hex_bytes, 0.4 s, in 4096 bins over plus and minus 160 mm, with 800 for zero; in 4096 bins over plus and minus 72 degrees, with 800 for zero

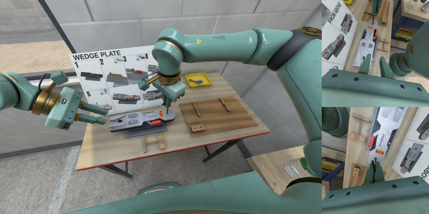R 25 333 277, 1 100 0, -66 0 75, 4. L -199 307 198, 69 71 13, 19 0 -98, 26. Base. Head -10 52. Camera 480, 0 79 62, 100 0 0

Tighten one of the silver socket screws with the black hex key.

7EE82C800800800BE5FFF800800800800800800C27800800800800800
